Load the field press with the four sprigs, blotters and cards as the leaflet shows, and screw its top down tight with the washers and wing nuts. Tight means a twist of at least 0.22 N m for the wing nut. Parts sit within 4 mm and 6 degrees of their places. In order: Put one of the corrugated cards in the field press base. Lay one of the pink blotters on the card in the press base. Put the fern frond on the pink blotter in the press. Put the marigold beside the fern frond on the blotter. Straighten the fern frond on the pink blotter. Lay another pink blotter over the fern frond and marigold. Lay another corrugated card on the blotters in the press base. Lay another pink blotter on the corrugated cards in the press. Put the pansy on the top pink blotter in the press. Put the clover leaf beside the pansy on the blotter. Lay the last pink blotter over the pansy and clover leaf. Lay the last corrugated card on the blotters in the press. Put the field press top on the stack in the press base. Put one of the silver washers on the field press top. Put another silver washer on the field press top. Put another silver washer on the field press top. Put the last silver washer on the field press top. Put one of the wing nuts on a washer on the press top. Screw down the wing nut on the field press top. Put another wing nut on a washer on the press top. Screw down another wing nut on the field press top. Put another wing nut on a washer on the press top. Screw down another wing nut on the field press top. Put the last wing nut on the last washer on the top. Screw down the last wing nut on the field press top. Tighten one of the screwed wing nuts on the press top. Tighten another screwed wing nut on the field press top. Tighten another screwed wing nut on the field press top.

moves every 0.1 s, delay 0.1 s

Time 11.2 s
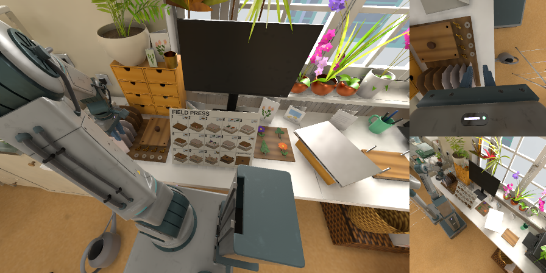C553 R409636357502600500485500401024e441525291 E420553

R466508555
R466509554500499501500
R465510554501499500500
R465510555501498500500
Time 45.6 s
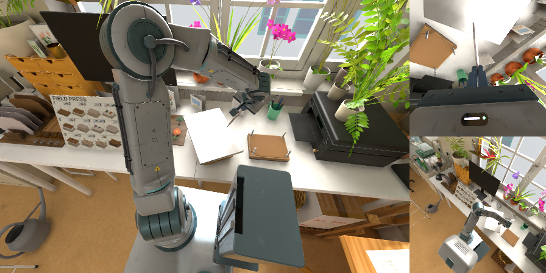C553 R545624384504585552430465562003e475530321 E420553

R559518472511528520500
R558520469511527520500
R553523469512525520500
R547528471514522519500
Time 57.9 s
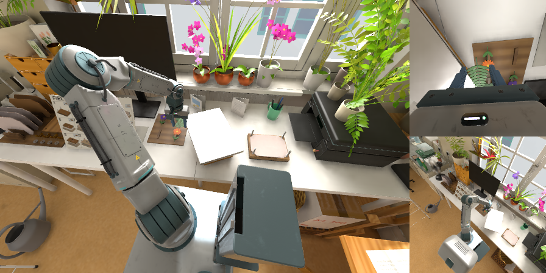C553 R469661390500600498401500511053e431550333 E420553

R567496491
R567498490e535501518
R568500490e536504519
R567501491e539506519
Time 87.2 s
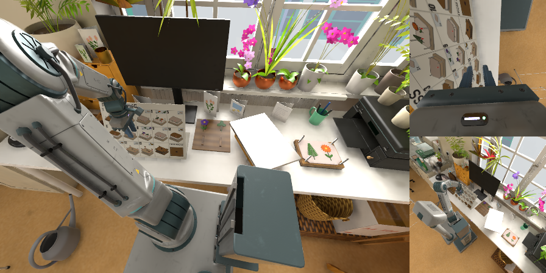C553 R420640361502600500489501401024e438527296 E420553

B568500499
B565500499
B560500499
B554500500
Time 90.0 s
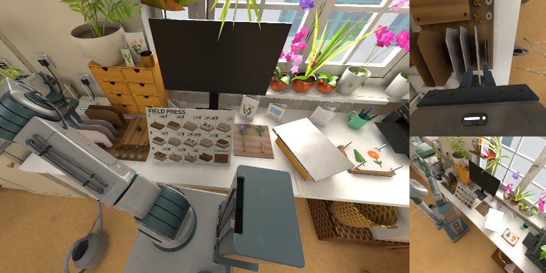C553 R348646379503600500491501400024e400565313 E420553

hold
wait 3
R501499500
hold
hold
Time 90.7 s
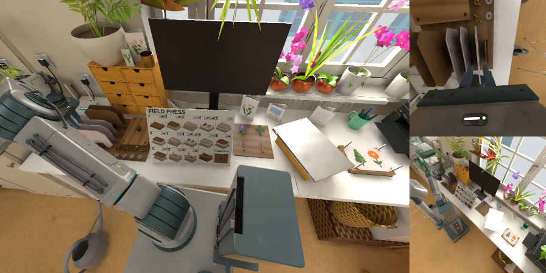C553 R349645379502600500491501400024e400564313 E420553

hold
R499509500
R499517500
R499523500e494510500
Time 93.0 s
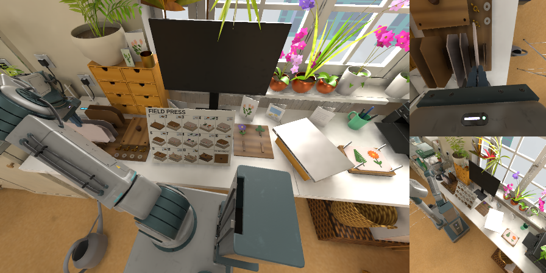C553 R354641376502600501491501400003e402560310 E420553

R556474476e534454471
R560482480e537460476
R563490484
R566496487
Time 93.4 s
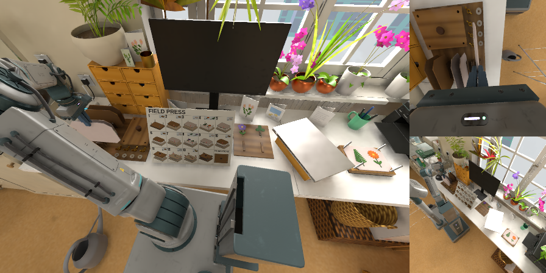C553 R377631367501600501491501400003e416540298 E420553

R567499489
R567499489
R565498489
R560498489
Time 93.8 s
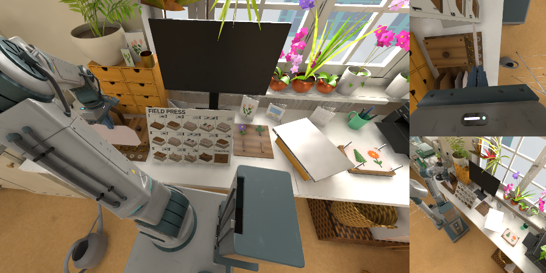C553 R408630361502600501491501400003e438527293 E420553

R547499490
R532499492
R516499496
hold
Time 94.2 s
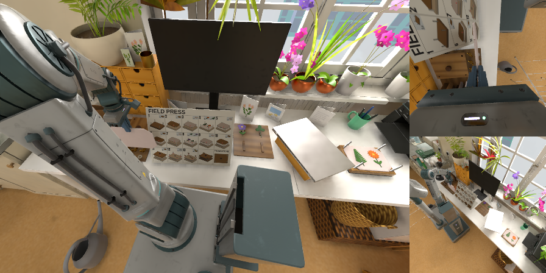C553 R422629358502600501491501400003e447523290 E420553

R501500500
hold
B499500500
B495500500
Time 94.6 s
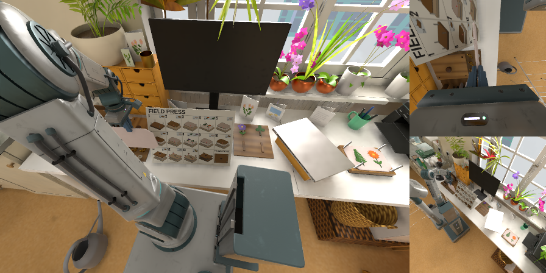C553 R423629358502600500491501400003e448523290 E420553

B486500501
B476500501
B466500502
B458500502
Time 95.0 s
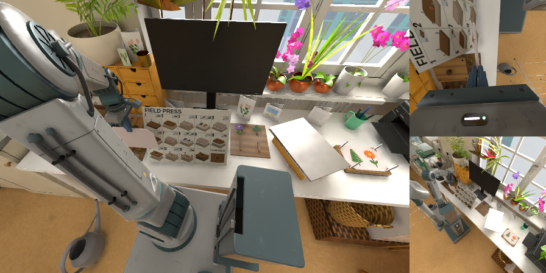C553 R423629358502600500491501400003e447523290 E420553

B450500502
B443500503
B436500503
B432500504
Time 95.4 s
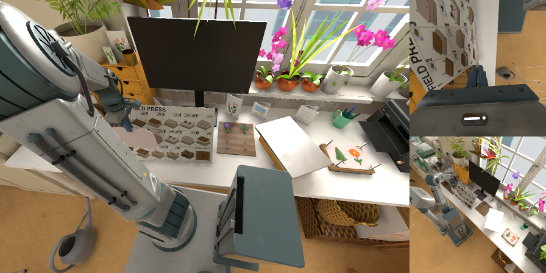C553 R423629358502600500491501400003e445523291 E420553

B429500504
B428500504
B428500504
B429499504
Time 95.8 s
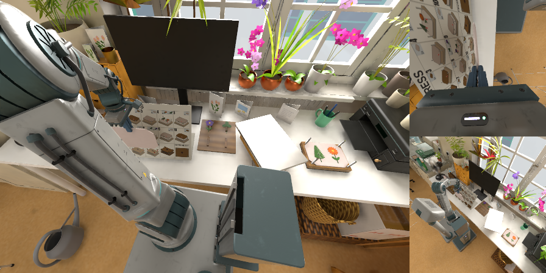C553 R423629358502600500491501400003e445523291 E420553

B432499504
B436500503
B442500500
B449500501
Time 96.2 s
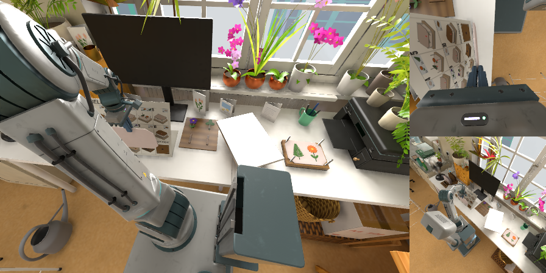C553 R422629358502600500491501400003e448523290 E420553

B457500502
B466500502
B475500502
B485500501
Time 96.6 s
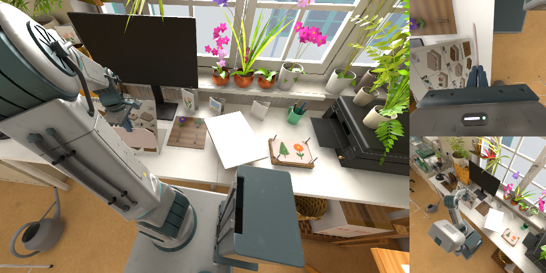C553 R422629358502600500491501400003e447523290 E420553

hold
hold
hold
hold
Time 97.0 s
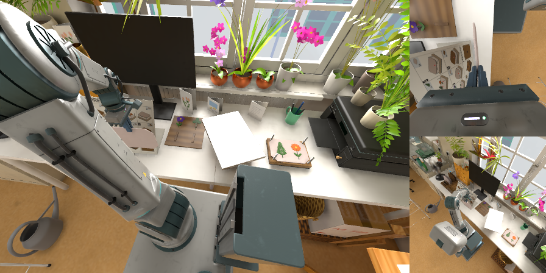C553 R423629358502600500491501400003e449523290 E420553

hold
hold
R514498503
R531495506500501500500
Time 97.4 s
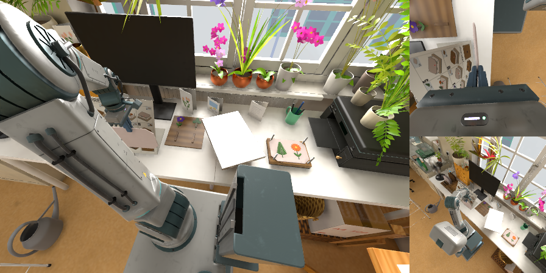C553 R423629358502600500491501400003e448523290 E420553

R550492511501503500500
R561490514501504500500
R568491517501506500500
R571492518502508499500
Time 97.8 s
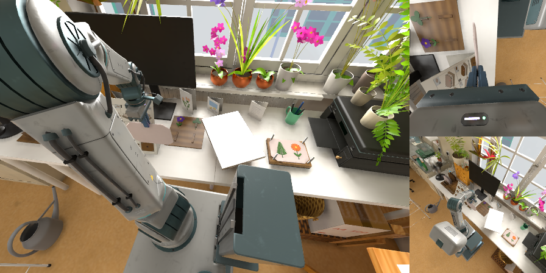C553 R444626363502600501487501401003e457521290 E420553

R572493516503512499500
R571492514504515500500
R571492512505518500500
R571492512506521500500
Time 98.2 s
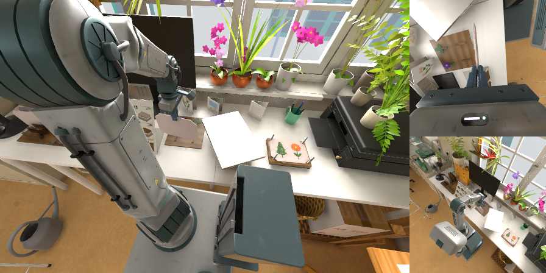C553 R473623369502600505469506405003e464520291 E420553

R571493511507526501500
R570492511508529502500
R569491511508532503500e498505520
R567490510509533504500e498506525
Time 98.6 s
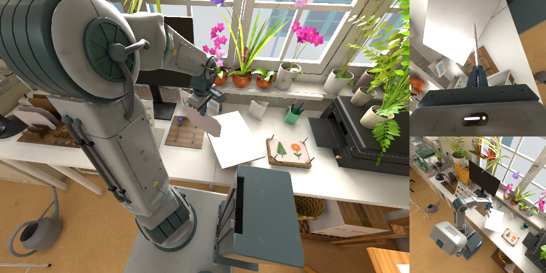C553 R502620373503599514436513424003e466521295 E420553

R563491510509534505500e502507526
R560491508510534506500e507508526
R558491507510534508500
R558491506510534509500
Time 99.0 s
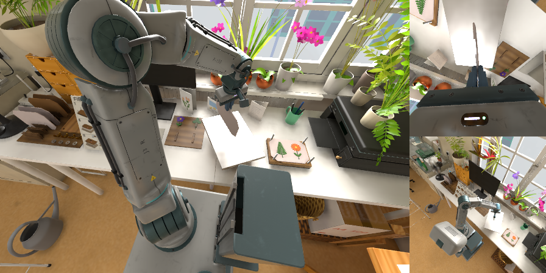C553 R528616376504597525407513465003e467524306 E420553

R559491507510533510500
R558492507510532510500
R557493506510532511500
R557495505511532512500
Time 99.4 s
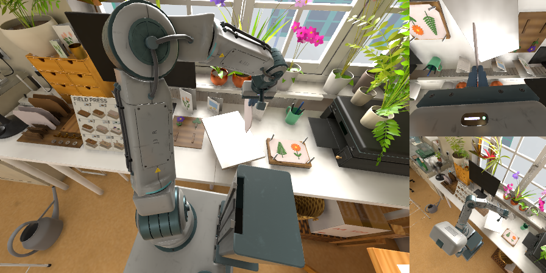C553 R551613379505593536401500513003e475529318 E420553

R557498503511532514500e533519526
R555502499511531515500e536521523
R552509493511530516500
R550514486511530516500
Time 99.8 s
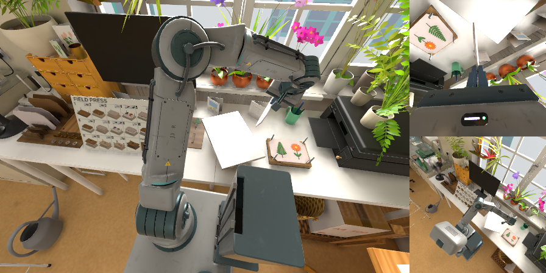C553 R574613380505588548419476553003e488536329 E420553

R547520479511529517500
R544524474512529518500
R542529468512528519500
R540533464511527520500
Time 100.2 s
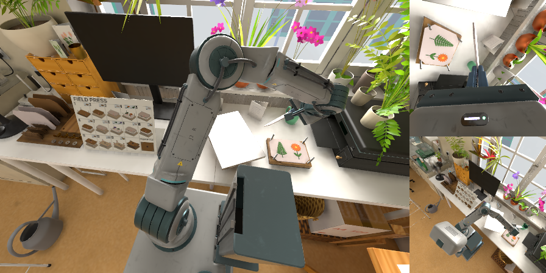C553 R593622372506580559456449574003e505544331 E420553

R537538463512525520500e548527494
R534541465514522519500e548530491
R526544472516516514500e546531488
R517546479518510509500
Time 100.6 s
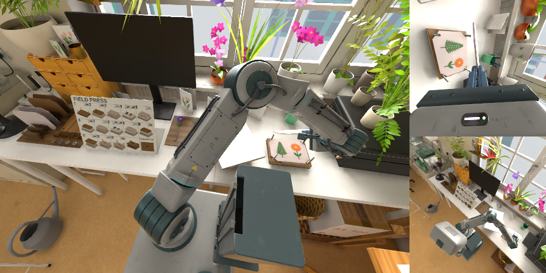C553 R608637357506570571499429570003e525555329 E420553

R508545487518505503500
R504542491517502500500
R501534494514501498500
R499526495511500498500
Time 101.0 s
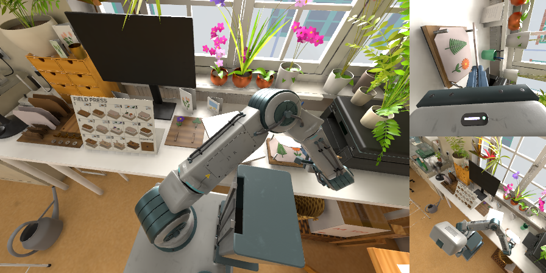C553 R612656352509551586507414550003e541568323 E420553

R498514497506500499500
hold
hold
hold
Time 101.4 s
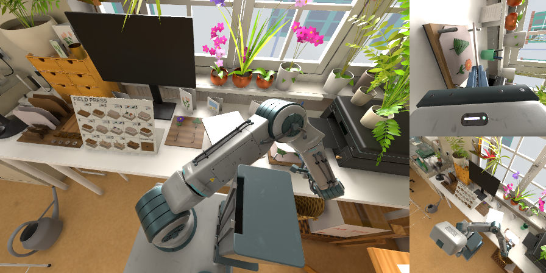C553 R611661351510544589506410544003e547574320 E420553

hold
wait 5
R500508504
R500516507
R501518510
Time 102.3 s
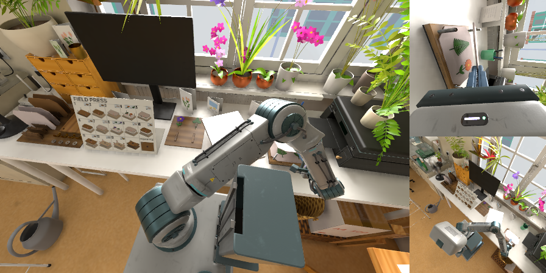C553 R611662352509544589506410544003e547575321 E420553

R501515510
R501510509
R501506508
R501503505
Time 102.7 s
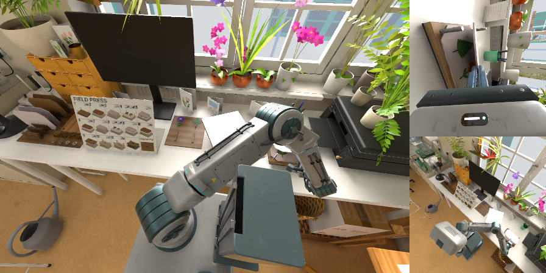C553 R612668356509544589506410544003e548580322 E420553

hold
hold
R501500503500500500538
hold
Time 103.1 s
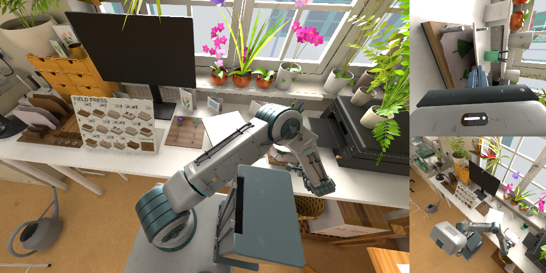C553 R612669356509544589506410544003e548580323 E420553

R500500501
hold
R500500499500500500535
R500500500
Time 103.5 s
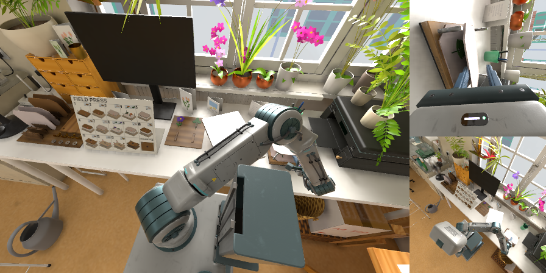C553 R612669357509544589506410544041e548580323 E420553

hold
hold
R500500500500500500534
hold
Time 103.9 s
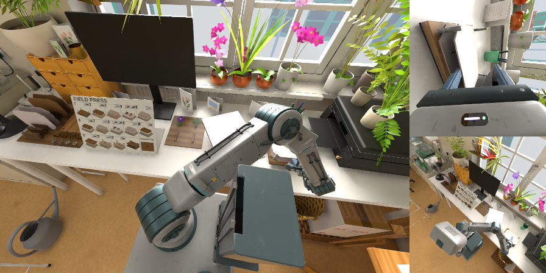C553 R612669357509544589506410544076e548580323 E420553

hold
hold
R499500497
R498501491
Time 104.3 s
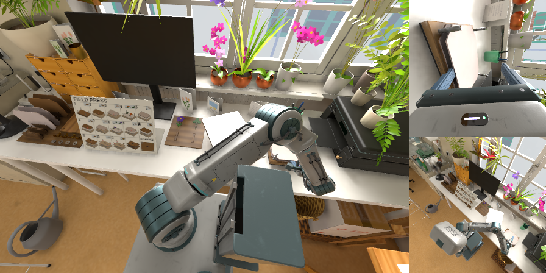C553 R612669357509544589506410544110e548580323 E420553

R498499487499500500500
R498493486496500501500
R498481489488500502500
R498469492479499503500e471467517
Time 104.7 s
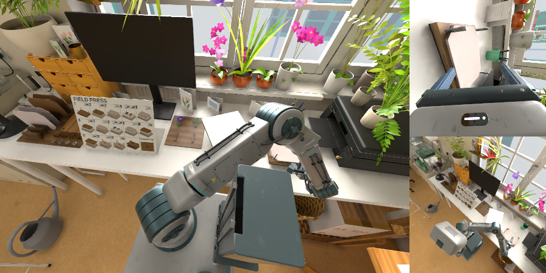C553 R611666351509551586507414551110e546576322 E420553

R499461496473500503500
R500459498471500503500
R500463498474500503500
R500472498481500502500
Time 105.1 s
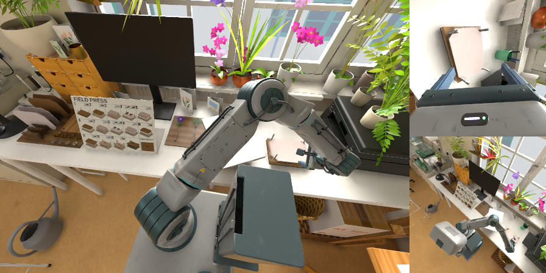C553 R611652350506577564510436576110e535565329 E420553

R501484499489500501500
R501493499
R500498499
R499500500500500500500
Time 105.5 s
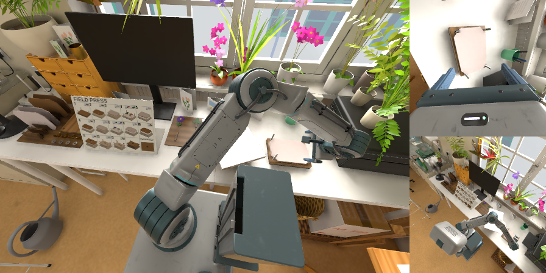C553 R611646350505585553511447584110e529562332 E420553

hold
hold
hold
B502500500
B507500500
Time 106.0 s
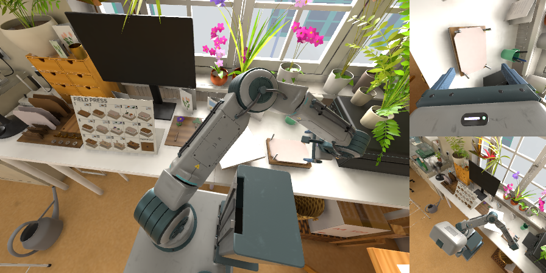C553 R611646350505585553511447584110e529562332 E420553

B515500500
B524500500
B533500500
B540500500
